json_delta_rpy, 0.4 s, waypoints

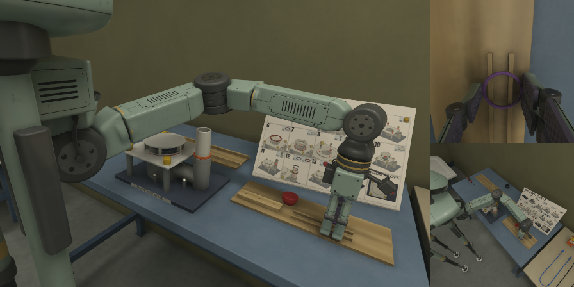R 540 -486 881, 0 0 -100, -100 0 0, 46. Base. Camera -25 -473 1252, 81 46 -37, 52 -85 7

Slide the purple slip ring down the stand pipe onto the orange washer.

{"arm": {"position": {"x": -0.8, "y": 0.6, "z": 6.0}, "grip": 0.31}, "base": {"forward": 0.0, "left": 0.1, "turn_left": 0.0}}
